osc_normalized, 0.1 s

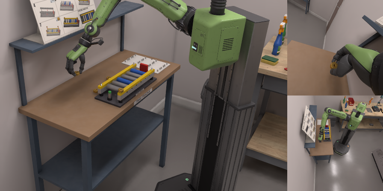R 554 -385 179, -1 0 -100, 99 15 -1, 21, tips 15 28 125, 24 64 125, 6 64 126, -10 43 55. Base. Camera 1088 1161 964, -45 -75 -49, -87 49 5

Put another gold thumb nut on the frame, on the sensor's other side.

[-0.058, 0.014, -0.003, 0.011, 0.004, 0.104, 0.88, 0.000, 0.000, 0.000, 0.000, 0.000, 0.000, 0.000, 0.000, 0.000, 0.000, 0.000, 0.000, 0.000, 0.000, 0.000]
